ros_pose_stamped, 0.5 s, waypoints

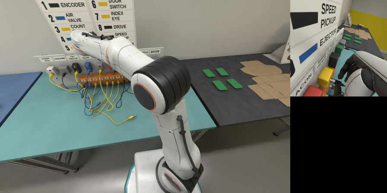R 627 205 993, 37 0 -93, 1 -100 0, 7, tips 24 46 155, 25 87 157, 9 61 104, -14 58 91, -31 56 83. Base. Head -8 49. Camera 19 147 1410, 65 -9 -75, -14 -99 0
pose: {position: {x: 0.6267, y: 0.2048, z: 0.9927}, orientation: {x: 0.982, y: 0.005, z: 0.186, w: 0.002}}
gripper: {position: 0.0069}
thumb: {thumb_x: 0.0238, thumb_y: 0.0460, thumb_z: 0.1548}
index: {index_x: 0.0249, index_y: 0.0873, index_z: 0.1570}
middle: {middle_x: 0.0090, middle_y: 0.0611, middle_z: 0.1039}
ring: {ring_x: -0.0138, ring_y: 0.0579, ring_z: 0.0909}
little: {little_x: -0.0306, little_y: 0.0555, little_z: 0.0829}
base: {forward: 0.0000, left: 0.0000, turn_left: 0.000}
head: {pan: -0.135, tilt: 0.849}

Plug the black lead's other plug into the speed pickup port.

pose: {position: {x: 0.6242, y: 0.2060, z: 0.9886}, orientation: {x: 0.982, y: -0.008, z: 0.191, w: 0.001}}
gripper: {position: 0.0067}
thumb: {thumb_x: 0.0238, thumb_y: 0.0461, thumb_z: 0.1548}
index: {index_x: 0.0248, index_y: 0.0868, index_z: 0.1568}
middle: {middle_x: 0.0088, middle_y: 0.0623, middle_z: 0.1055}
ring: {ring_x: -0.0138, ring_y: 0.0570, ring_z: 0.0937}
little: {little_x: -0.0296, little_y: 0.0555, little_z: 0.0849}
base: {forward: 0.0001, left: 0.0000, turn_left: 0.000}
head: {pan: -0.133, tilt: 0.849}
